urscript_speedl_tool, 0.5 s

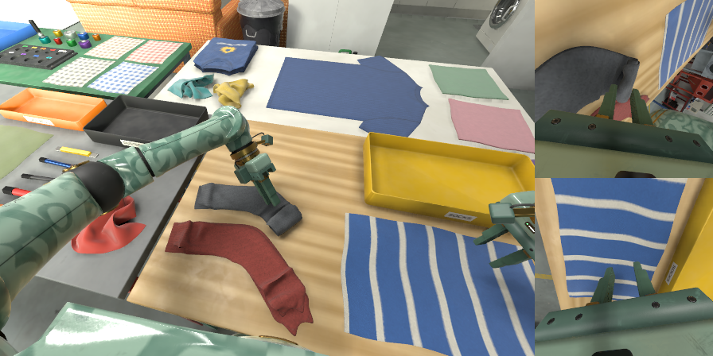R 421 424 156, 0 100 0, -14 0 99, 33. L 11 496 317, 46 73 -50, 50 -68 -53, 24. Base. Head 10 52. Camera 1406, 0 79 62, 100 0 0

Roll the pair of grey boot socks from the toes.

speedl(in_tool([0.000, 0.000, 0.000, 0.00, 0.00, 0.00]), a=5) # right
rq_move(179) # right
speedl(in_tool([-0.001, 0.047, -0.022, 0.62, 0.02, -0.02]), a=5) # left
rq_move(200) # left
set_base([0.000, 0.000, 0.000])
set_head([0.00, 0.00])
